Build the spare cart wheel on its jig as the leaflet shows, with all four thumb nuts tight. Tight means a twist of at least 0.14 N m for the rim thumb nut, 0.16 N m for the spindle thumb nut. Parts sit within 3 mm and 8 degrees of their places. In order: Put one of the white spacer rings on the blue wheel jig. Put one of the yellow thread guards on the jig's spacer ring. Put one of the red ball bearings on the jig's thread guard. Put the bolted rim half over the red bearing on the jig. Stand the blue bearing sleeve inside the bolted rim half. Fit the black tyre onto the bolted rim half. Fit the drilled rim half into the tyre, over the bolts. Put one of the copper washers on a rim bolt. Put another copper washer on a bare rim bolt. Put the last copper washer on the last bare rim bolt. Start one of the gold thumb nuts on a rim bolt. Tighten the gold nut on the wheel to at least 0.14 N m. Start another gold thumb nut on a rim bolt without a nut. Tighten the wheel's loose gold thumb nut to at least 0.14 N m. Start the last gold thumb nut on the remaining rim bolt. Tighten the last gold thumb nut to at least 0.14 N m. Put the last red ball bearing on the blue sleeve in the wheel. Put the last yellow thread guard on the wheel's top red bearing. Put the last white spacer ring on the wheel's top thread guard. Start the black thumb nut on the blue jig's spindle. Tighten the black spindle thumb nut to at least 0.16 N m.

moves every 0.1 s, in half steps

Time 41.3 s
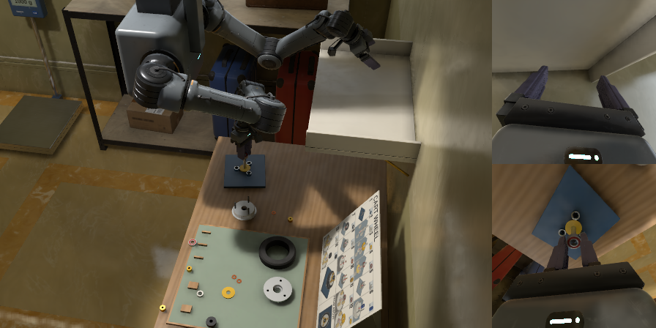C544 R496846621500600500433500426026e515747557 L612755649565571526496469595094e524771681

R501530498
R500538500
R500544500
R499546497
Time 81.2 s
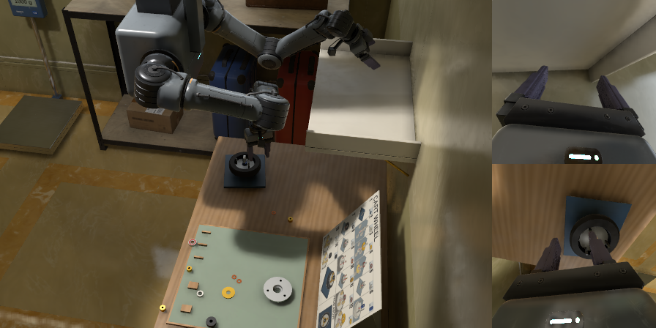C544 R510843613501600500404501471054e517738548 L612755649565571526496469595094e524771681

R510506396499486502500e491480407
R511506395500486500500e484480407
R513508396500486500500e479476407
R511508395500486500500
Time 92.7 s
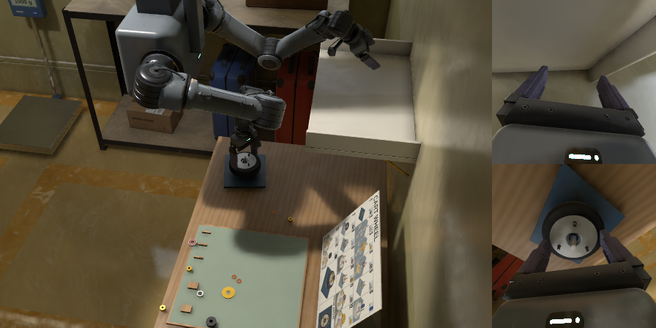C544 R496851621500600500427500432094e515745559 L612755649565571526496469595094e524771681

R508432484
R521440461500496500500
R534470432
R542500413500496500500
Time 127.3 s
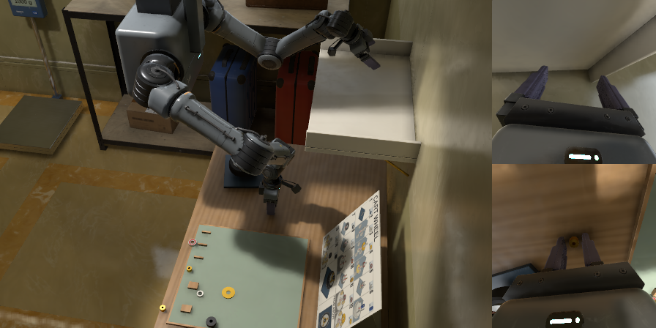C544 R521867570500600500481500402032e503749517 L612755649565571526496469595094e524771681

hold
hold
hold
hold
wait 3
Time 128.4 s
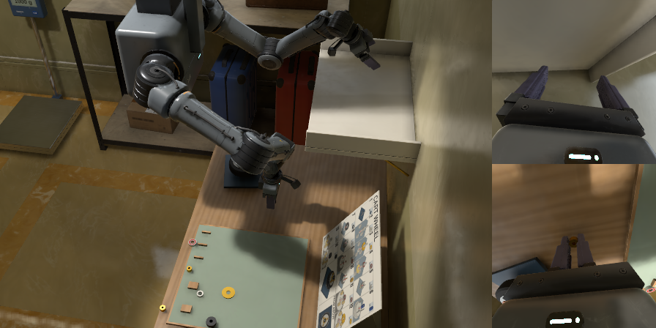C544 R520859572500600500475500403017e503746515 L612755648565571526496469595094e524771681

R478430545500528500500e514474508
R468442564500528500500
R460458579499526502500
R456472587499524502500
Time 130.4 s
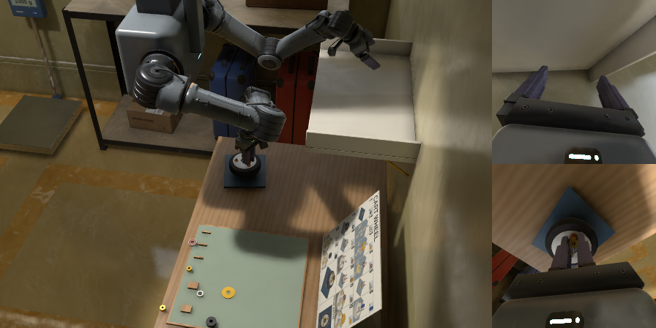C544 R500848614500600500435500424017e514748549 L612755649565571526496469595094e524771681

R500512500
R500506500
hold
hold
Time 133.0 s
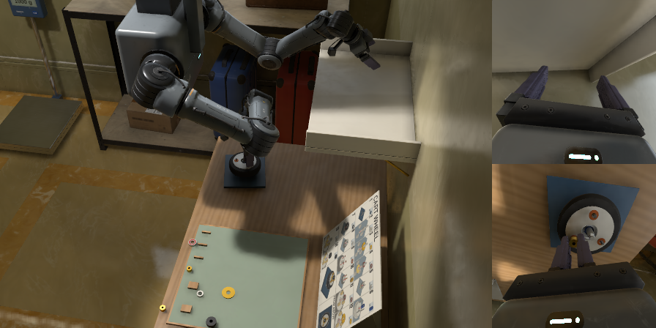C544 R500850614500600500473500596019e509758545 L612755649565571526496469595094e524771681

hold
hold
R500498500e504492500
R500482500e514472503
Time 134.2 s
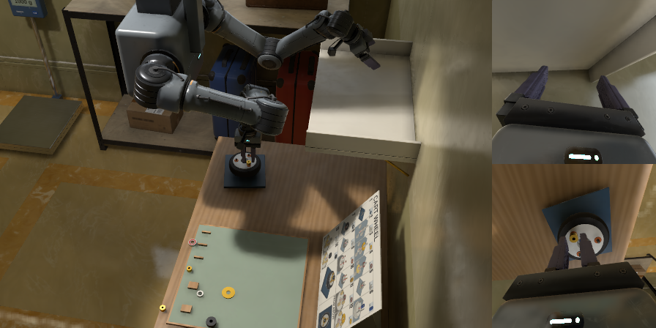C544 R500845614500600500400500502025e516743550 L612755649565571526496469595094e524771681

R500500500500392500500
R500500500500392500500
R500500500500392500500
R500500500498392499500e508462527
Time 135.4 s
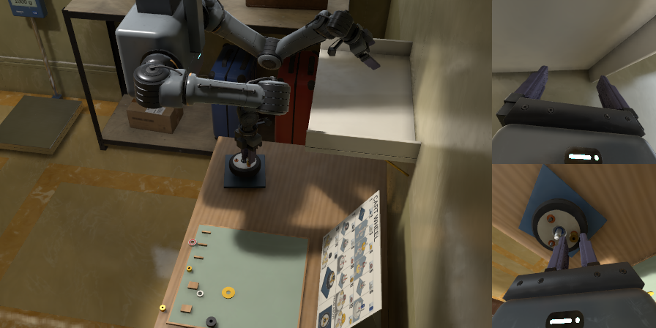C544 R500845614500600500579500439025e519731557 L612755649565571526496469595094e524771681

R502500501500392500500e499506497
R499500502500392500500e500502500
R498500499500392500500e500500500
R500500500500392500500e500498500
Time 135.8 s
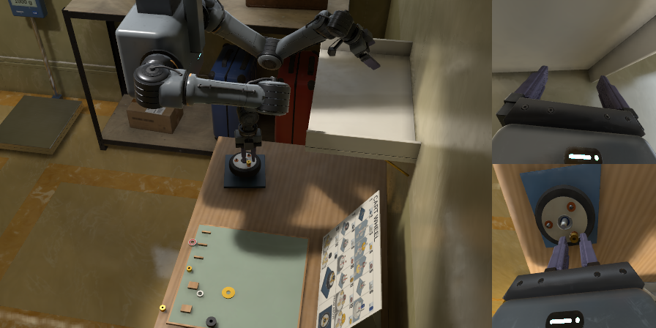C544 R500845614500600500599500516025e518732557 L612755649565571526496469595094e524771681

R500500500500392500500e500500500
R500500500500392500500e500502496
R500500500500394500500e500500500
R501500498500404500500
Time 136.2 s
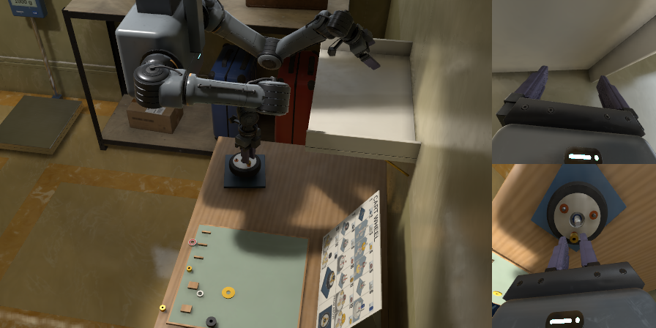C544 R500845614500600500564500577025e518731557 L612755649565571526496469595094e524771681

R500502500500418500500
R499510502500452500500
R500518500500484500500
R500520500
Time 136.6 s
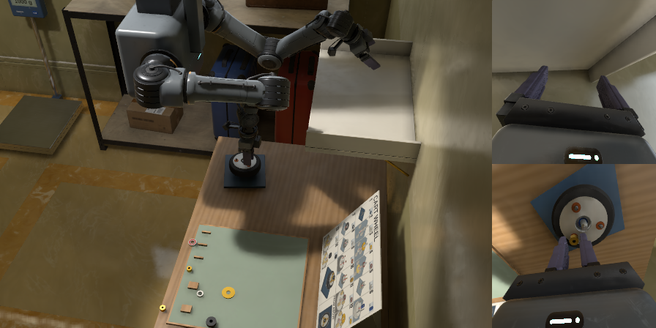C544 R500848614500600500529500596024e519730560 L612755649565571526496469595094e524771681

R500518500
hold
hold
R500500500
hold
R500500500500500500475
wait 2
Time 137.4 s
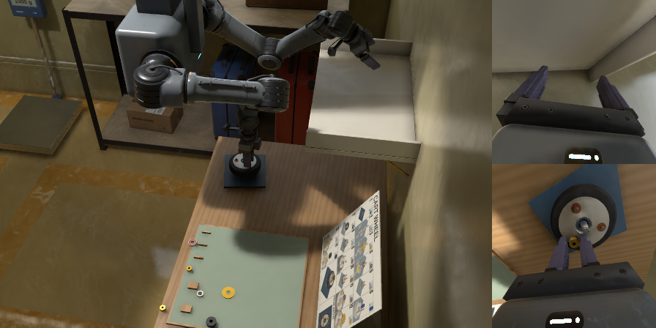C544 R500850614500600500529500596024e518731561 L612755649565571526496469595094e524771681

hold
hold
hold
hold
hold
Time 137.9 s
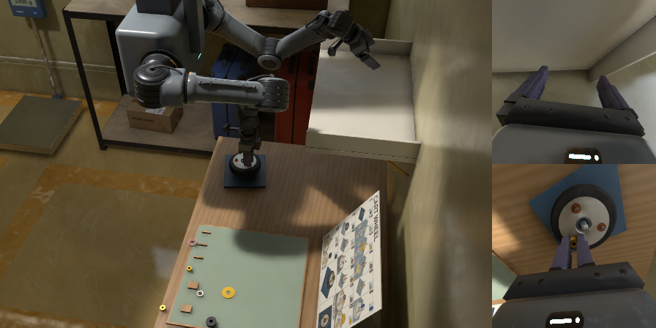C544 R500850614500600500529500596016e518731561 L612755649565571526496469595094e524771681

R500500500500504500500
R500502500500516500500
R500502500500536500500
R500502500500566500500
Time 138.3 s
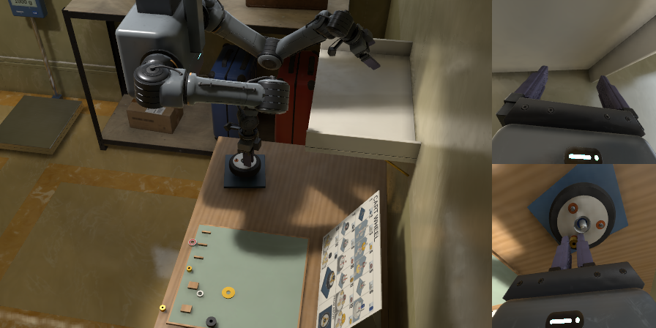C544 R500850614500600500542500591016e518733560 L612755649565571526496469595094e524771681

R500502500500590500500
R500502500500602500500
R500502500500604500500
R500502500500604500500
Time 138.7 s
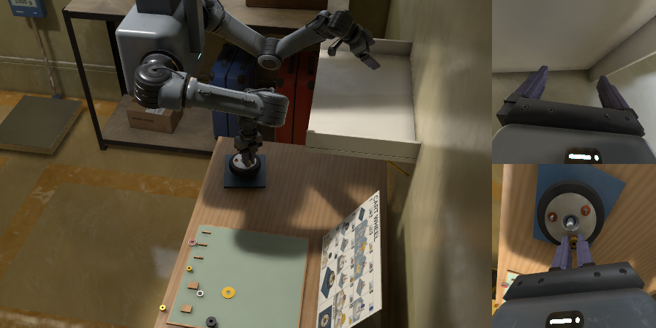C544 R500850614500600500592500539016e517740554 L612755649565571526496469595094e524771681

R500502500500604500500
R500502500500604500500
R500502500500604500500
R500502500500602500500
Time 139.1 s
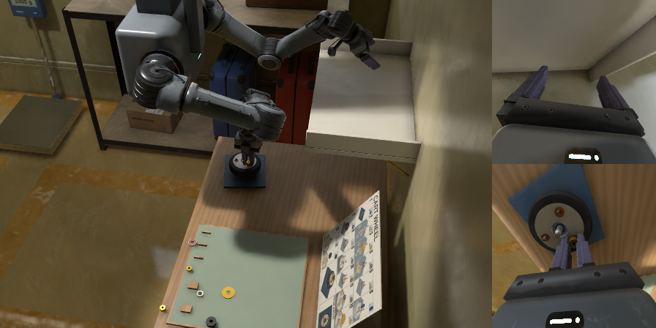C544 R500850614500600500592500462016e514748550 L612755649565571526496469595094e524771681

R500502500500604500500
R500502500500604500500e489524487
R500502500500604500500e497506496
R500502500500604500500e498502499
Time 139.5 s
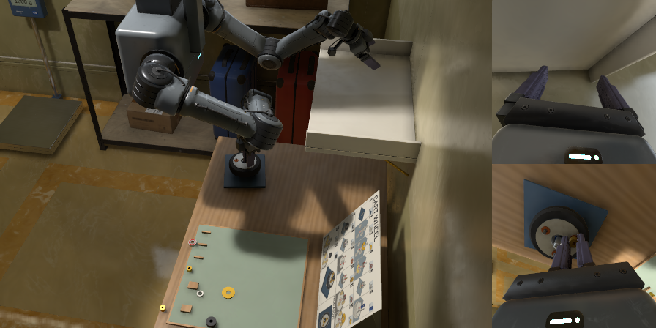C544 R500850614500600500546500411016e512753547 L612755649565571526496469595094e524771681

R500502500500602500500e500500500
R500502500500602500500e500502500
R500502500500604500500e501500503
R500502500500604500500e499502502
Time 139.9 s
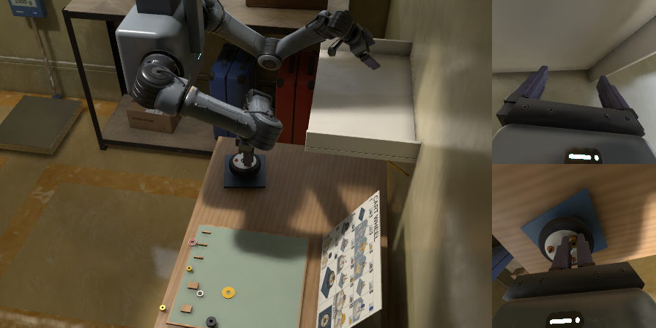C544 R500850614500600500460500408016e511753547 L612755649565571526496469595094e524771681

R500500500500602500500e499500502
R500500500500604500500e503494504
R500500500500604500500e501498503
R500500500500602500500e501498503
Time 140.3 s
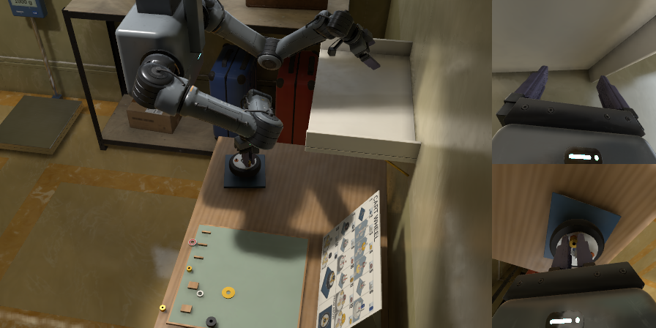C544 R500850614500600500407500464016e512753547 L612755649565571526496469595094e524771681

R500500500500602500500e499502502
R500500500500604500500e499500502
R500500500500604500500e500500500
R500500500500604500500e501500503
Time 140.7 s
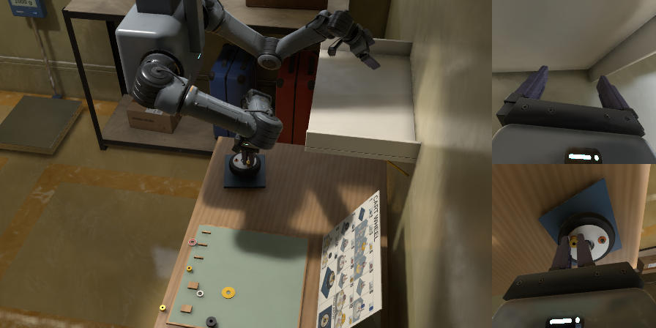C544 R500850614500600500405500532016e512753547 L612755649565571526496469595094e524771681

R500500500500602500500e500502500
R500500500500592500500
R500500500500576500500
R500500500500546500500
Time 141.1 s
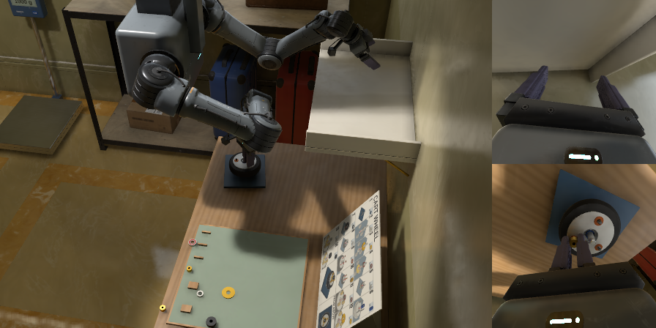C544 R500850614500600500456500590016e510756546 L612755649565571526496469595094e524771681

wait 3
R500500500500500500514
R500500500500500500509
hold
hold
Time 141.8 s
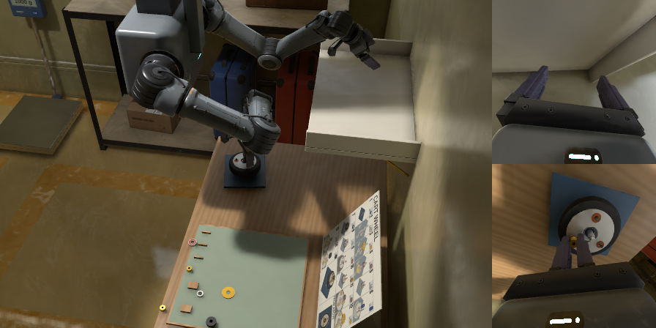C544 R500850614500600500462500593016e510756546 L612755649565571526496469595094e524771681

hold
hold
R500490500e509482505
R500472500e518462509
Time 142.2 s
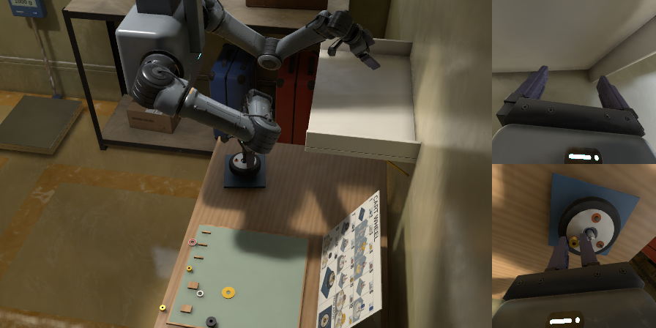C544 R500849614500600500462500593025e511755546 L612755649565571526496469595094e524771681

R502470501500476500500e519456510
R500484500500432500500e516462513
R498496499500402500500e514466512
R500500500500394500500
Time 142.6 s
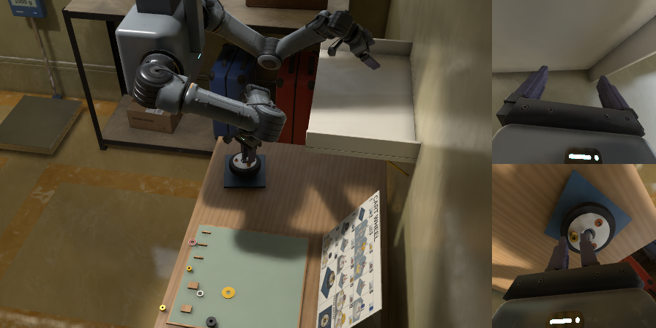C544 R500845614500600500426500567025e514746548 L612755649565571526496469595094e524771681

R500500500500394500500
R500500500500394500500
R501500498498394499500
R500500500498394499500
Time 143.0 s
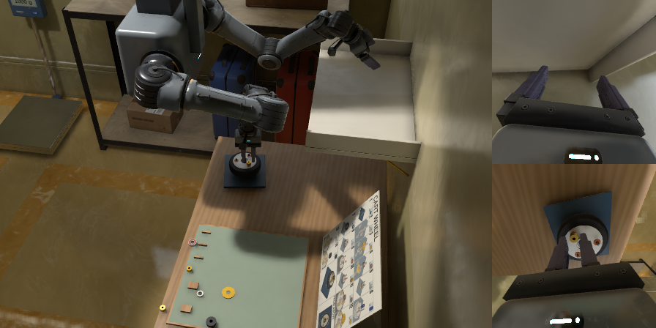C544 R500845614500600500400500503025e517740552 L612755649565571526496469595094e524771681

R499500502499394502500
R500500500500394500500
R502500501500394500500e507462524
R500500500500394500500
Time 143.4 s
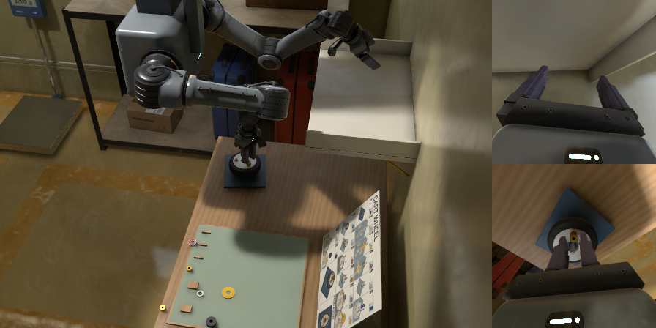C544 R500845614500600500437500422025e518733557 L612755648565571526496469595094e524771681

R500498500500394500500e501492503
R500498500500394500500e499502497
R500500500500392500500e500500500
R500500500500392500500e501496503
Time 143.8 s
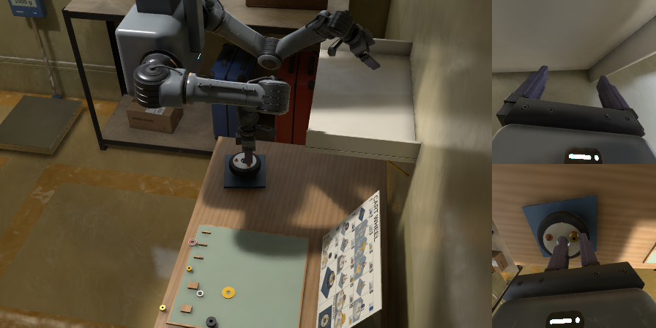C544 R500845614500600500514500401025e519731558 L612755649565571526496469595094e524771681

R500500500500394500500e500502496
R500500500500394500500e499504497
R500500500500394500500e499502502
R500500500500394500500e499502502
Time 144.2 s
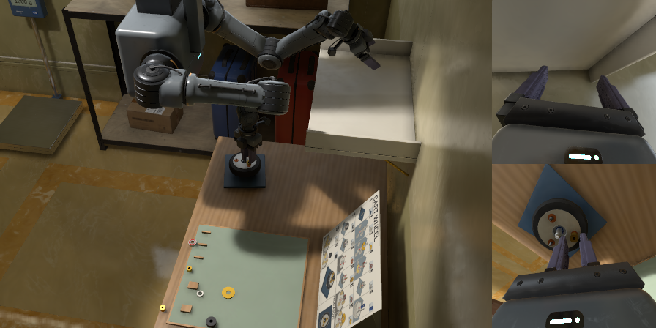C544 R500845614500600500581500442025e519731558 L612755649565571526496469595094e524771681

R500500500500394500500e500500500
R500500500500394500500e500502496
R500500500500394500500e499502502
R500500500500394500500e500500500
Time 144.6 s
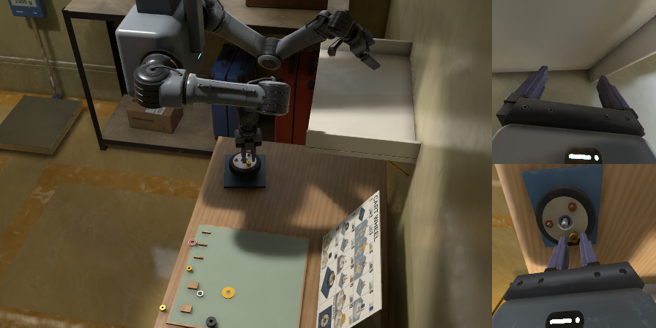C544 R500845614500600500598500519025e519731557 L612755649565571526496469595094e524771681

R501500498500392500500e499504497
R500500500500392500500e501494503
R500500500500400500500
R500500500500410500500
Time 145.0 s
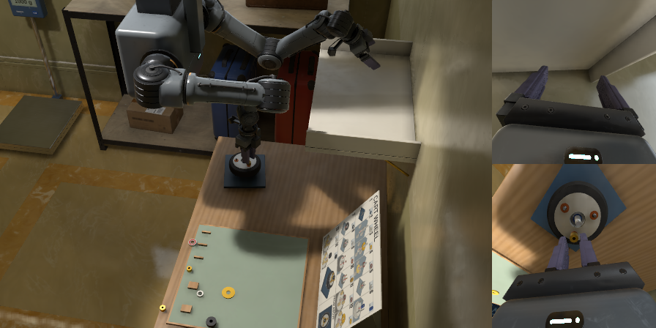C544 R500845614500600500561500579025e519729559 L612755648565571526496469595094e524771681

R500506500500436500500
R500516500500472500500
R500522500
R500520500e497528494
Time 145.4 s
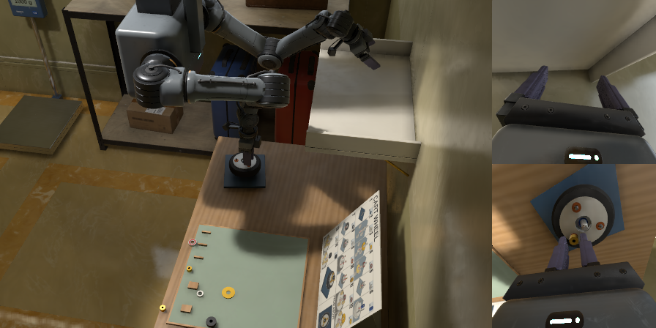C544 R500847614500600500528500596025e519729562 L612755649565571526496469595094e524771681

R500514500500500500500e498522492
Re498512495
hold
R500500500
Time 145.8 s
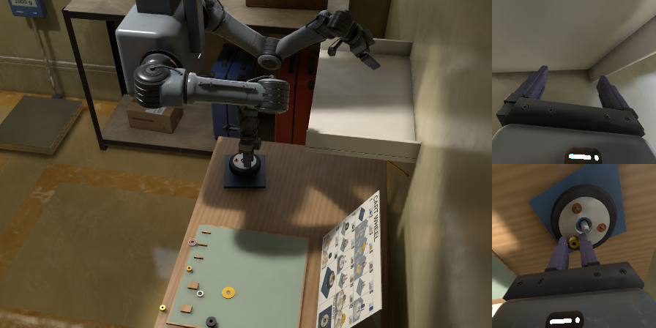C544 R500850614500600500528500596025e518732560 L612755649565571526496469595094e524771681

hold
R500500500500500500475
hold
hold
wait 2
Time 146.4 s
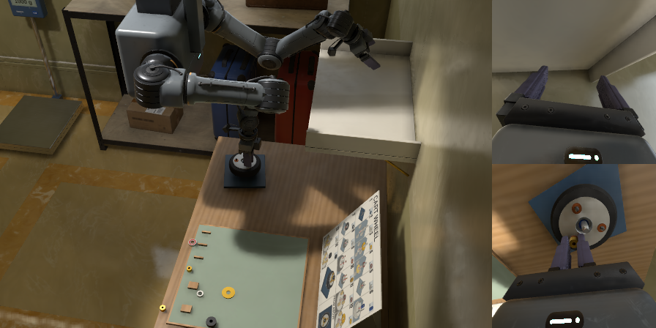C544 R500850614500600500528500596017e518732560 L612755649565571526496469595094e524771681

hold
hold
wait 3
R500500500500510500500
R500502500500524500500
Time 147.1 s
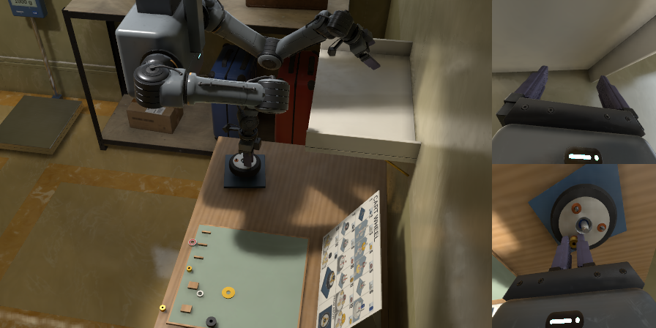C544 R500850614500600500531500595016e518732560 L612755649565571526496469595094e524771681

R500502500500550500500
R500502500500580500500
R500502500500598500500
R500502500500604500500
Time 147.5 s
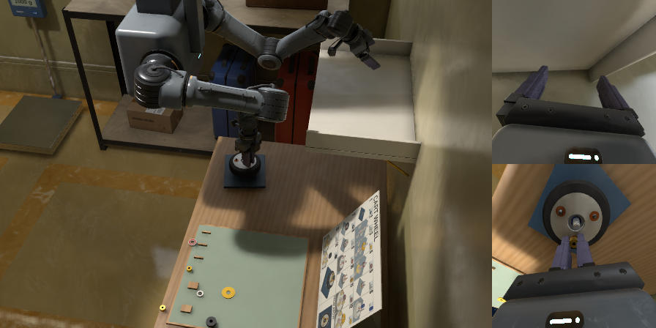C544 R500850614500600500576500566016e517738556 L612755649565571526496469595094e524771681

R500502500500604500500
R500502500500604500500
R500502500500604500500
R500502500500604500500
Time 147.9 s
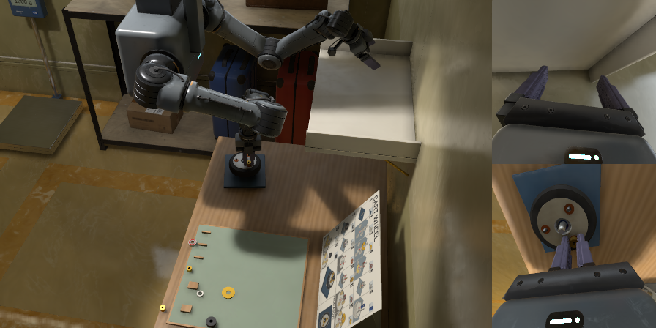C544 R500850614500600500600500492016e515746551 L612755649565571526496469595094e524771681

R500502500500604500500
R500502500500604500500
R500502500500604500500e487528486
R500502500500604500500e497506496
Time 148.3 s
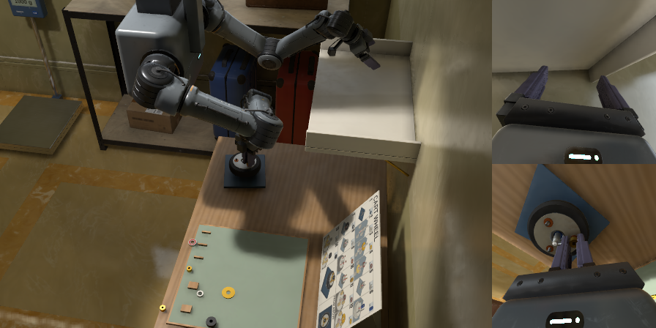C544 R500850614500600500564500423016e511753547 L612755649565571526496469595094e524771681

R500502500500604500500e498504499
R500500500500604500500e500500500
R500500500500604500500e498502499
R500500500500602500500e501498503
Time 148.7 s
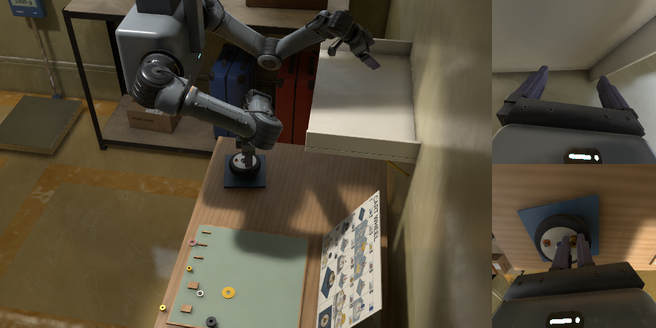C544 R500850614500600500499500400016e511753547 L612755649565571526496469595094e524771681

R500500500500604500500e498504499
R500500500500604500500e501500503
R500500500500604500500e500500500
R500500500500604500500e501498503
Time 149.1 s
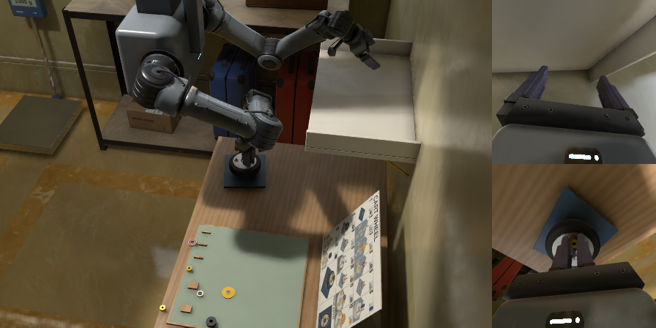C544 R500850614500600500422500438016e511754547 L612755649565571526496469595094e524771681

R500500500500604500500e501496503
R500500500500604500500e501498503
R500500500500604500500e499500502
R500500500500604500500e499502502
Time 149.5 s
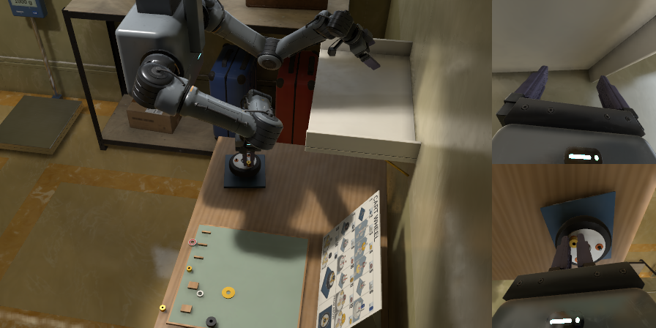C544 R500850614500600500401500513016e511753547 L612755649565571526496469595094e524771681

R500500500500604500500e499502502
R500500500500604500500e500500500
R500500500500598500500
R500500500500588500500
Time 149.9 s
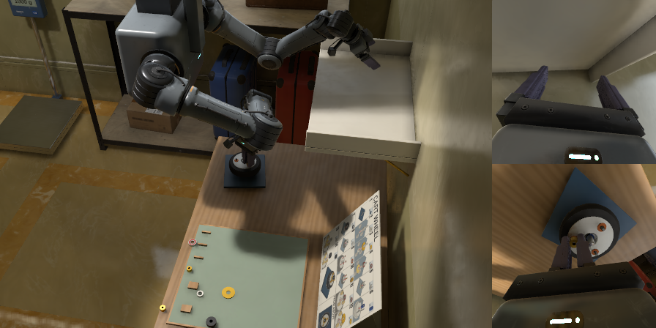C544 R500850614500600500438500579016e511754547 L612755649565571526496469595094e524771681

R500500500500562500500
R500500500500528500500
hold
hold
